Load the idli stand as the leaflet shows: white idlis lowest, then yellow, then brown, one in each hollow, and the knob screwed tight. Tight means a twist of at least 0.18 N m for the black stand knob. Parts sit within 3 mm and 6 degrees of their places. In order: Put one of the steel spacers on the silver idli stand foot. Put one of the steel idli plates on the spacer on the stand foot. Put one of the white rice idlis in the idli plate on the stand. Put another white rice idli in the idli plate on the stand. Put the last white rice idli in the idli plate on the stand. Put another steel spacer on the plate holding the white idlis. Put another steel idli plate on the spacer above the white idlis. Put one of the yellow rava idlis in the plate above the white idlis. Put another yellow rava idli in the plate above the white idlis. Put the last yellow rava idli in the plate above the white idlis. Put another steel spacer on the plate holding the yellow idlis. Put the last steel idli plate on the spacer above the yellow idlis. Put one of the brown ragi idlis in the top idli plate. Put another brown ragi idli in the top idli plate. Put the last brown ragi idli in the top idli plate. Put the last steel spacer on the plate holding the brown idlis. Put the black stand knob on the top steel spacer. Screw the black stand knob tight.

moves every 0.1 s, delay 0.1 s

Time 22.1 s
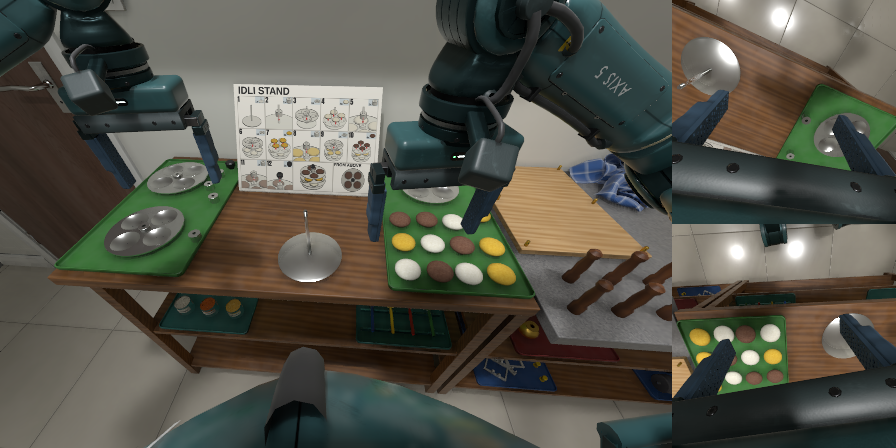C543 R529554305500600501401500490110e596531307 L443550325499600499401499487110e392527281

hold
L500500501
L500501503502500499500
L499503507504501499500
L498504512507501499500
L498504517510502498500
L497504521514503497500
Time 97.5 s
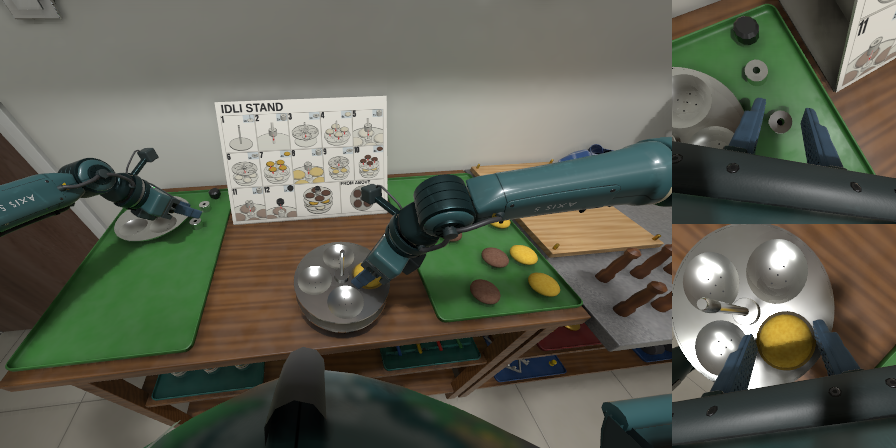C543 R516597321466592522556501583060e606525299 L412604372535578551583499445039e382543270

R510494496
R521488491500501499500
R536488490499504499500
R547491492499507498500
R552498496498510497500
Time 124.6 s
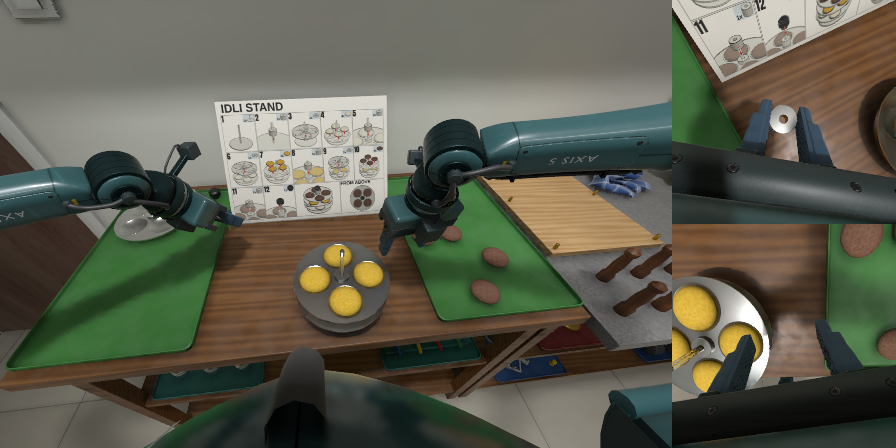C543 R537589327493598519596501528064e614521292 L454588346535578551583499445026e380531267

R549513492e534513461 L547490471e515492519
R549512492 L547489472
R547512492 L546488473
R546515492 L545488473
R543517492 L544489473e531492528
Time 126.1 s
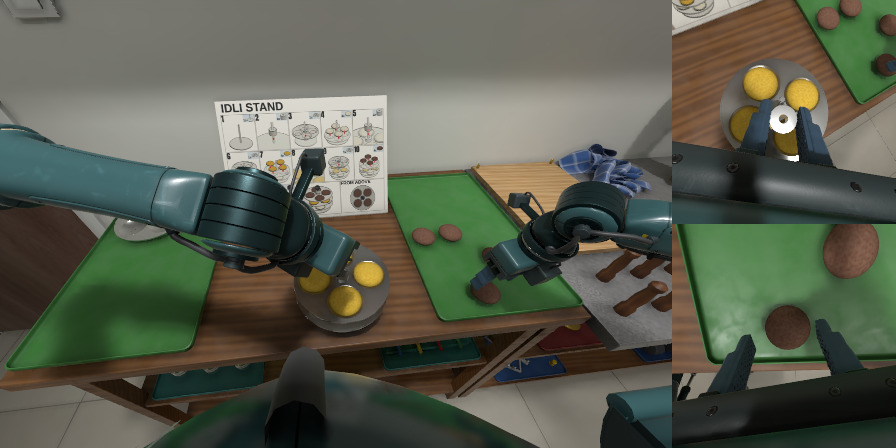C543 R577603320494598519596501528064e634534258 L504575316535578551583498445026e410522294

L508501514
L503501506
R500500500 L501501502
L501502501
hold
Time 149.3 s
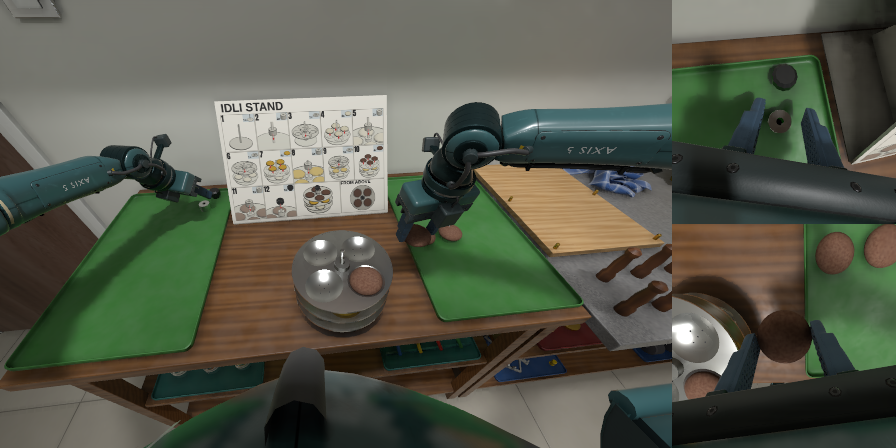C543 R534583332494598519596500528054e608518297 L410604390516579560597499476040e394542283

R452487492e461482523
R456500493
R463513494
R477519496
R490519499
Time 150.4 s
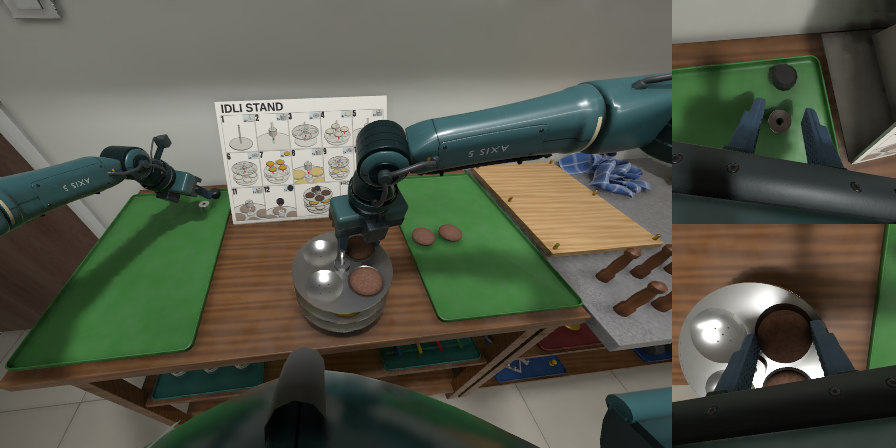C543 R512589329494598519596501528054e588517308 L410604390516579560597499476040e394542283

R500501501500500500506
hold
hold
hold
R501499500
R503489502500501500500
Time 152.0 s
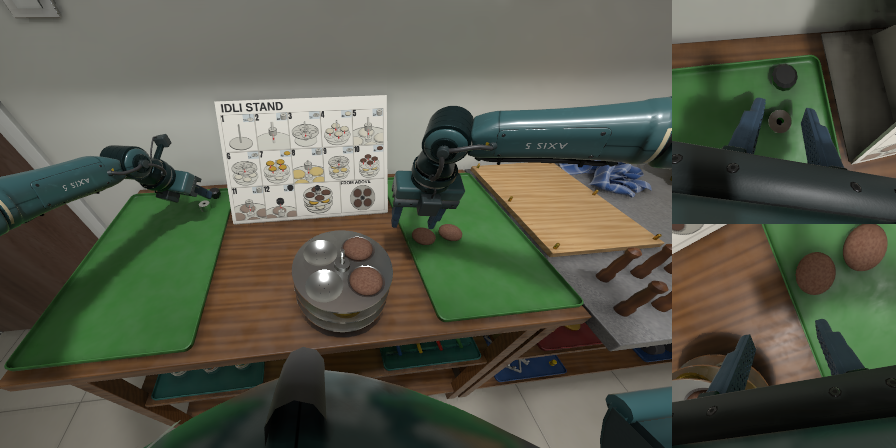C543 R546592349501598519599501489064e608522297 L410604390516579560597499476040e394542283

R541518524500514500500
R541518523500514500500e506507496
R539517522501513499500e503504498
R532514517501510499500
R523510512500507500500
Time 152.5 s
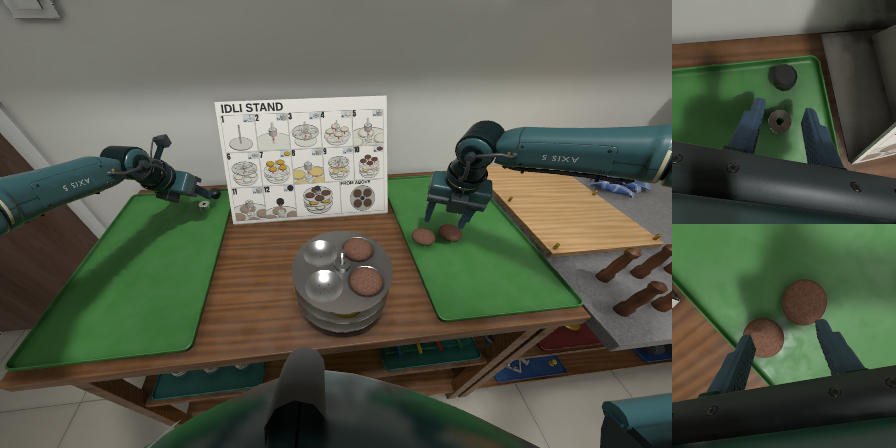C543 R568602361507598519593501464064e611527295 L410604390516579560597499476040e394542283

R513505506500504500500
hold
hold
hold
R500508500
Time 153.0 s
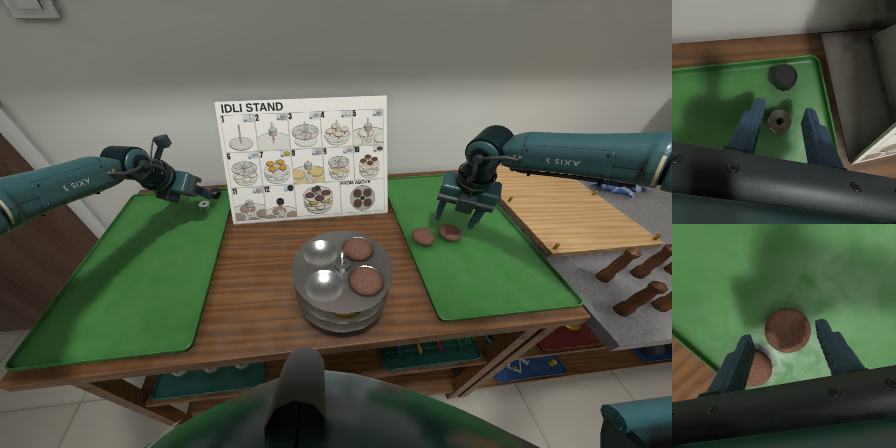C543 R573604364507598518591501460064e612528295 L410604390516579560597499476040e394542283

R500516499
R501518498
R501515498
R500510499
R499505499
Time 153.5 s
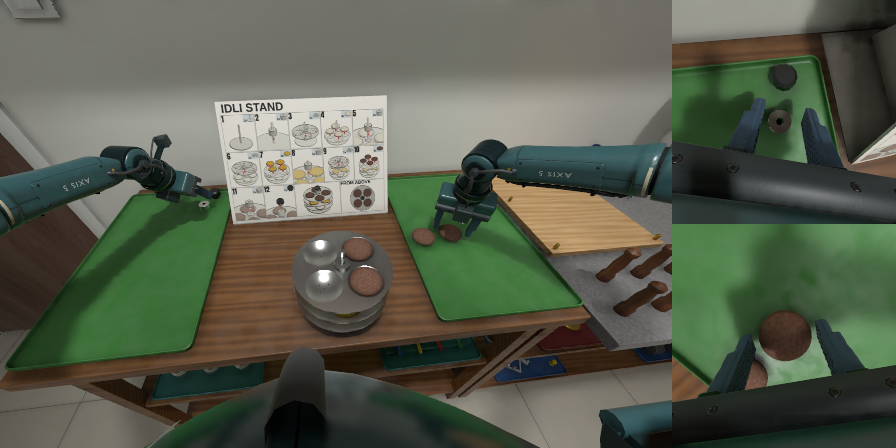C543 R573612363507598518591501460064e611531296 L410604390516579560597499476040e394542283

R500502500
hold
hold
R500499500500500500488
hold
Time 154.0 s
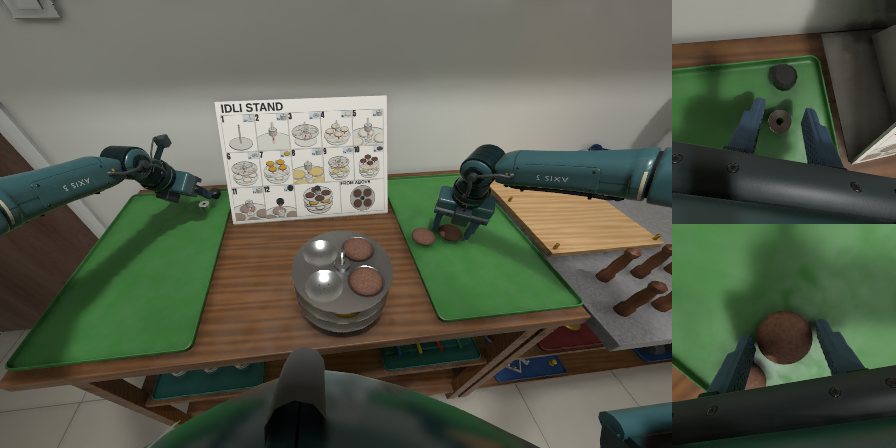C543 R573613363507598518591500460064e611531296 L410604390516579560597499476040e394542283

R500500500
hold
R500499500
R500494500
R500487500
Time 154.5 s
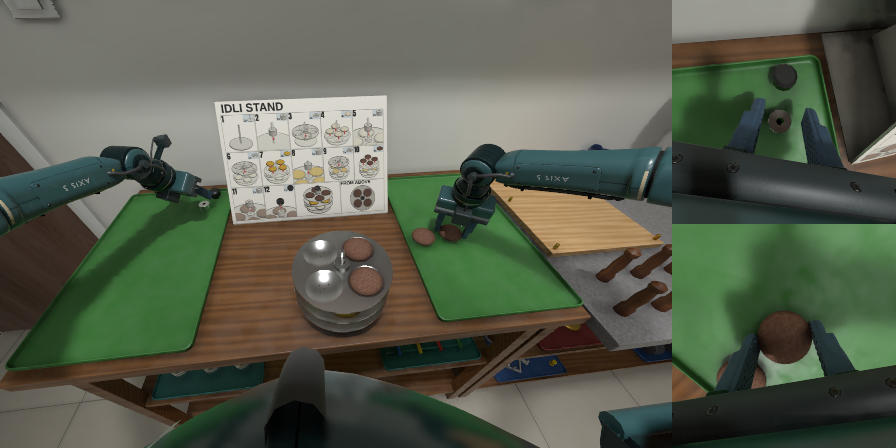C543 R573612363508598518591500460054e611531296 L410604390516579560597499476040e394542283

R500479500
R500475500
R500482500
hold
hold
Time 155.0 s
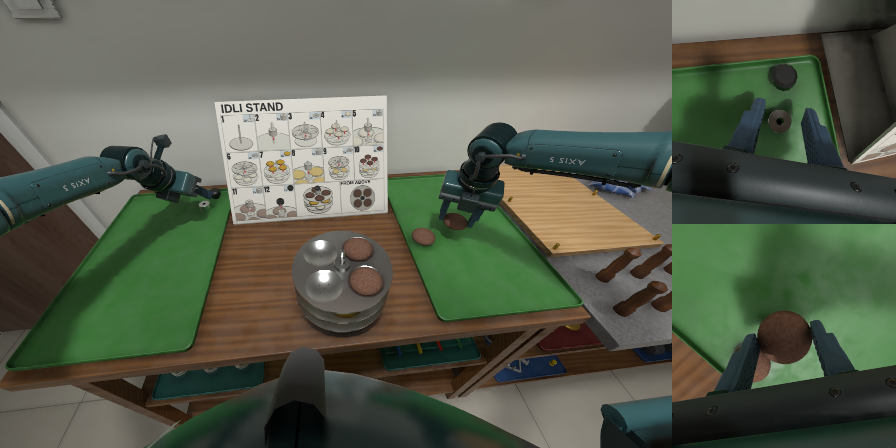C543 R573603363507598518591500460054e613528294 L410604390516579560597499476040e394542283

hold
R490495494500501500500
R479489486
R469484479501502500500
R462481474500503500500e493486504
R460480472500503500500
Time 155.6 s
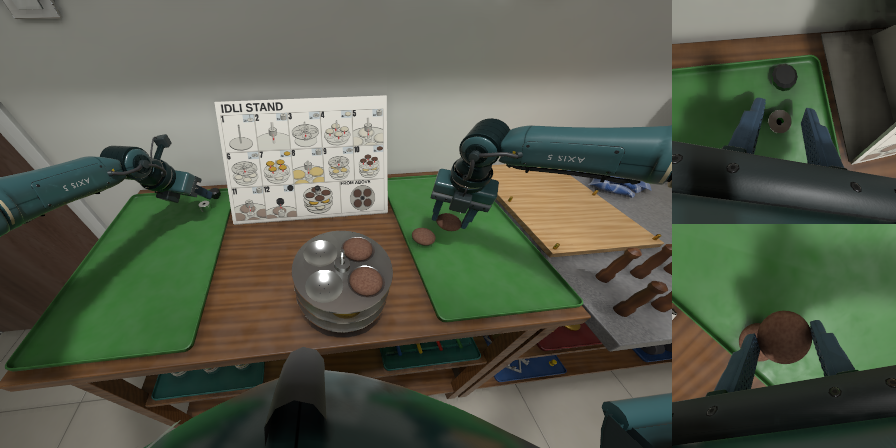C543 R565598357508598519591501458054e612526295 L410604390516579560597499476040e394542283

R460481472500503500500
R460480472499502500500
R460480473499502500500
R460480473500503500500
R461480473500503500500e476483512
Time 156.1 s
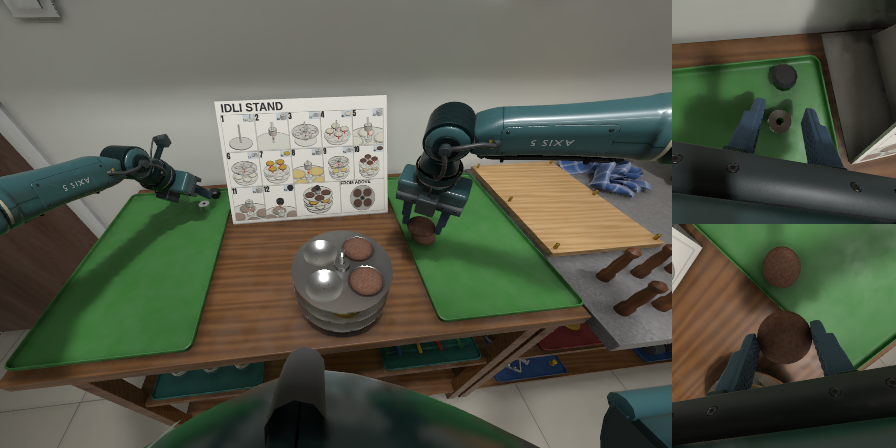C543 R541586340509598518588501453054e602517301 L410604390516579560597499476040e394542283

R461479472499502500500e474481511
R460479472499502500500e471482511
R459479473500503500500e467484511
R459478474500503501500e464481508
R459479473499502501500e463482506
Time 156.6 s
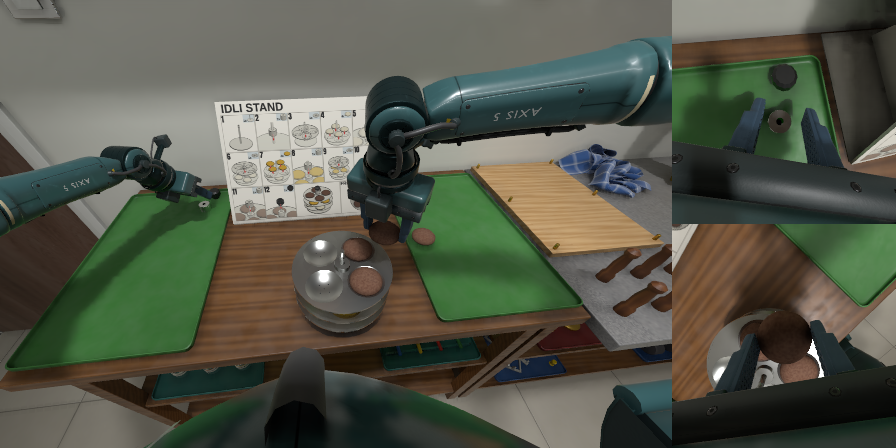C543 R518574325510598518585501448054e585507306 L410604390516579560597499476040e394542283

R459483473499502500500
R461498473500503500500
R465515476
R478532484500501500500
R490542493
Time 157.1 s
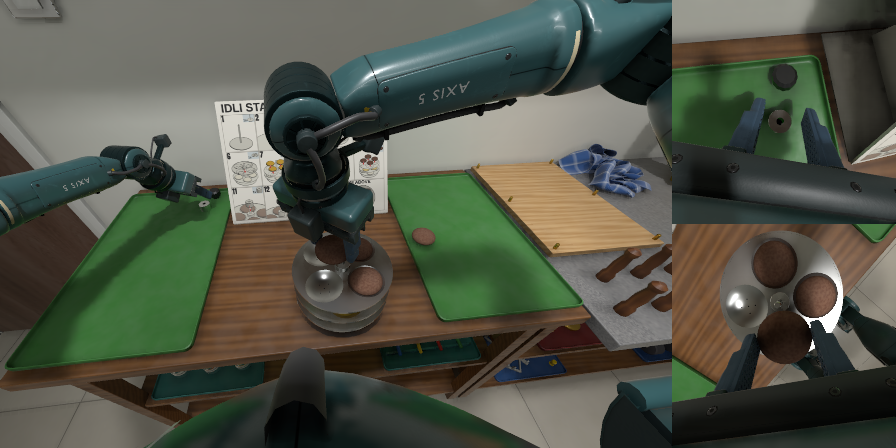C543 R498574311511598518583501445054e564505310 L410604390516579560597499476040e394542283

R497537498
R499525499499500501500
R500512500
R500504500
hold
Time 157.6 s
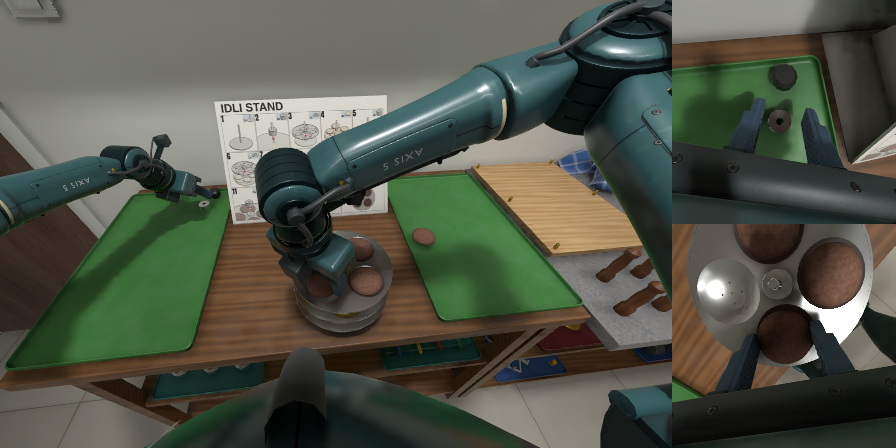C543 R496588309511598517583500444054e561511312 L410604390516579560597499476040e394542283

hold
R502501500
R503502501
R502502501
R501502501501500500506
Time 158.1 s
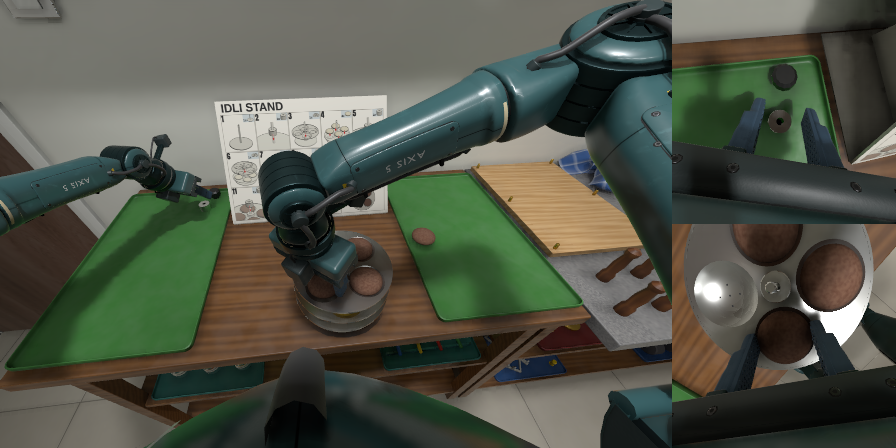C543 R497589310511598517583500444054e562511313 L410604390516579560597499476040e394542283

R500501500
hold
hold
R500497500
R500487501
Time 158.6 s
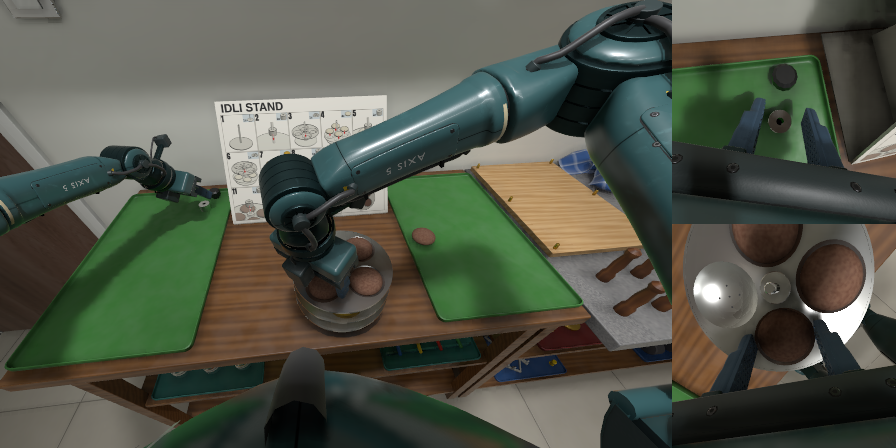C543 R497589310511598517583501444060e562511312 L410604390516579560597499476040e394542283

R503475503
R513467510502500498500
R524467519504500497500
R533482529505500496500
R539500535506500496504
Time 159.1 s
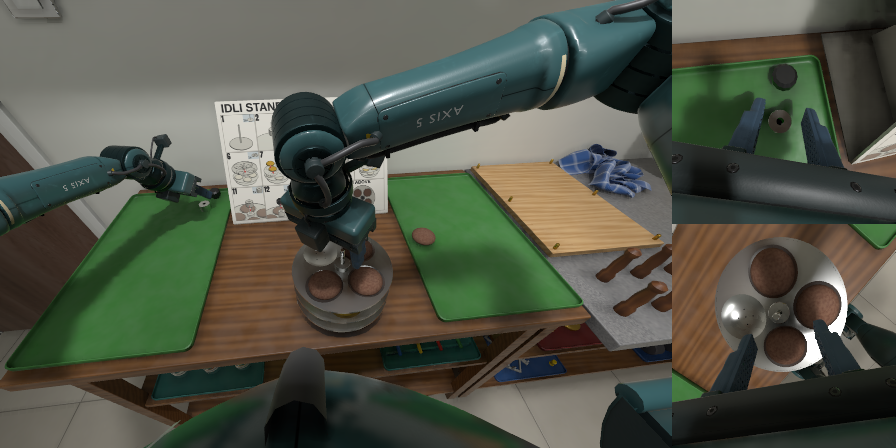C543 R507575318514596522583501444060e572504309 L410604390516578560597499476040e394542283

R541511536507500495500e529503494
R541514534507500495500e526504494
R542514534508500495500e526507494
R543515535508500495500e527508493
R543514536507500495500
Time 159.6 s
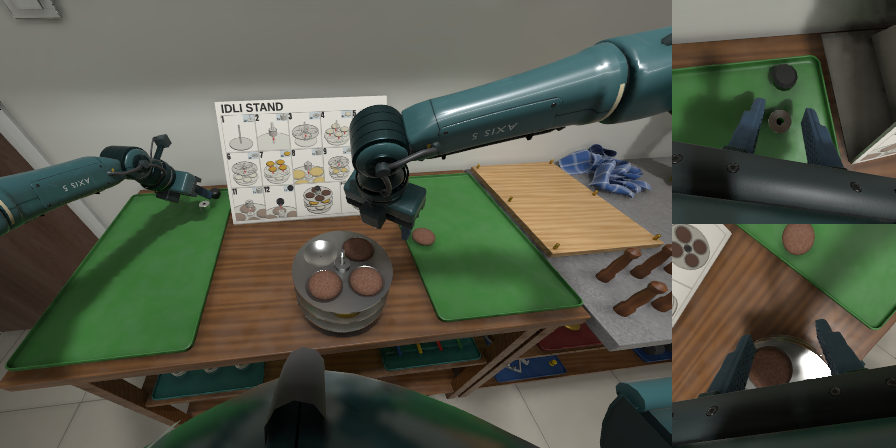C543 R528581336522592534583501444064e585507306 L410604390516578560597499476040e394542283

R541512536507500495500
R540514534507500495500
R539517531507500495500
R535525528506500496500
R528532524506500497500
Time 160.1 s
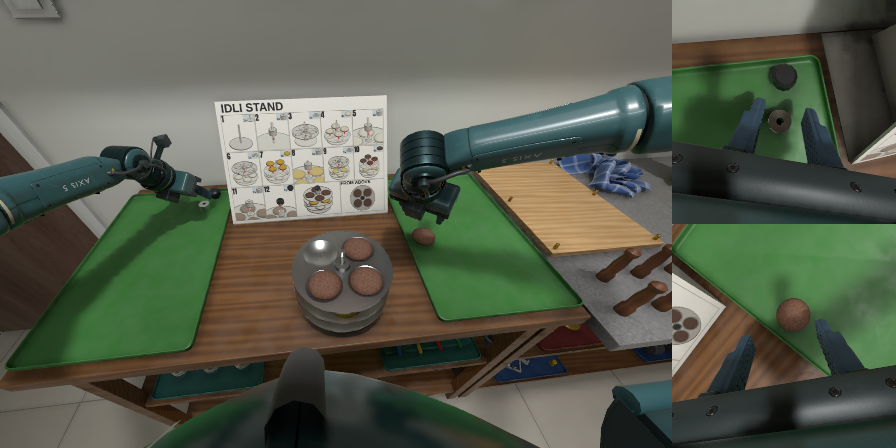C543 R550590355530584545583501444064e597513303 L410604390516579560597499476040e394542283

R517532514504500498500e505524503
R508527506
R502516501
R500505500
hold
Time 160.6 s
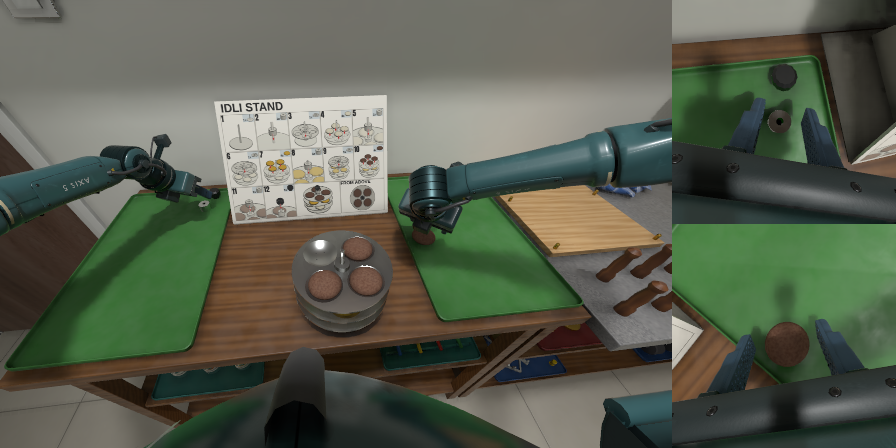C543 R557603360532582548583501444064e600523304 L410604390516579560597499476040e394542283

hold
R499508501
R498517501
R499519500
R500516500
R500510500
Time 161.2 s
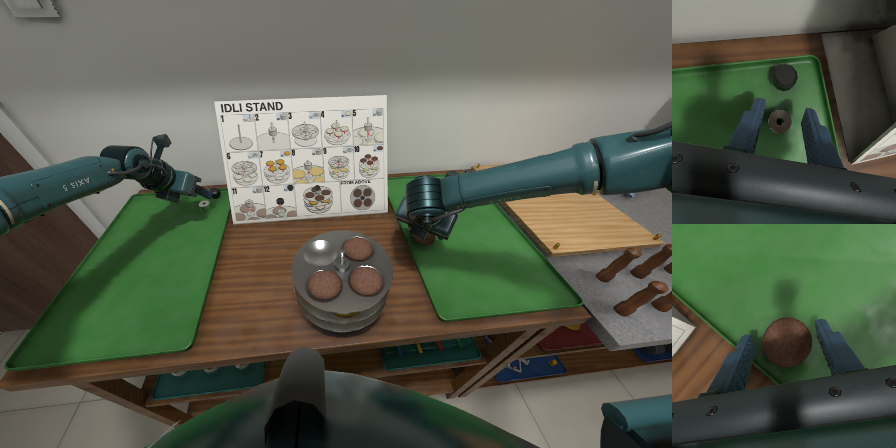C543 R556609360532581549583501444064e598527305 L410604390516579560597499476040e394542283

R499505500
hold
hold
R500500500500500500488
hold
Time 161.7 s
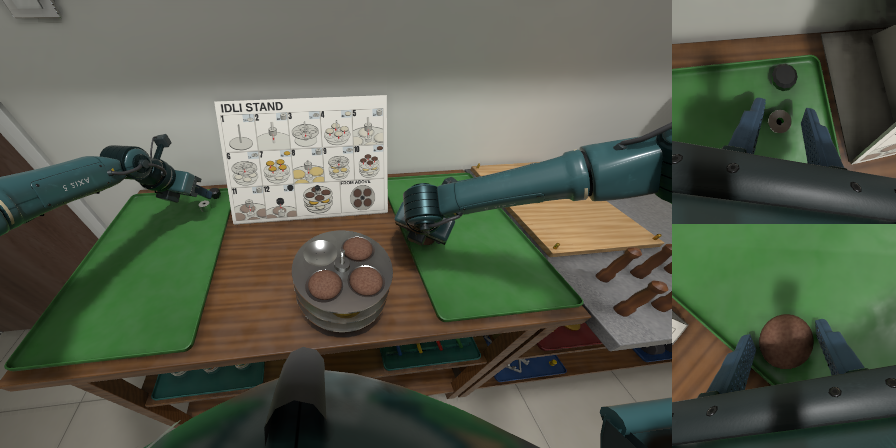C543 R556611361532582549583501444064e597528306 L410604390516579560597499476040e394542283

hold
hold
R500499500
R500494500
R500487500
R500478500
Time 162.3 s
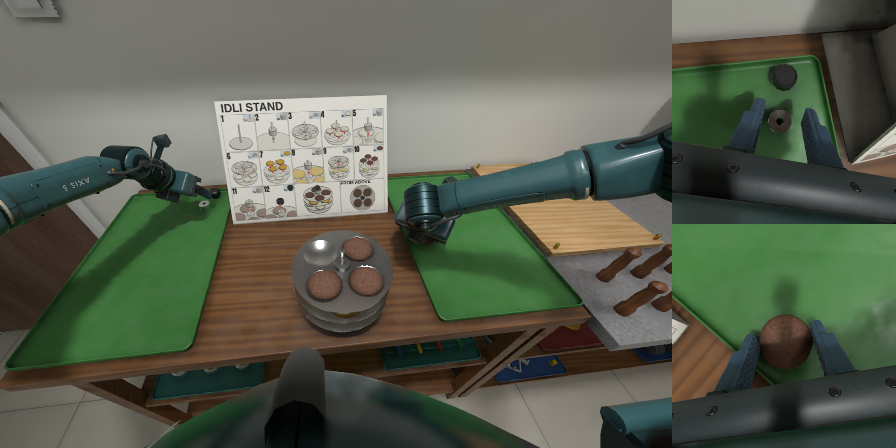C543 R556610360532582549583501444054e598526305 L410604390516579560597499476040e394542283

R500474500
R500483500e500489498
hold
hold
R500500500
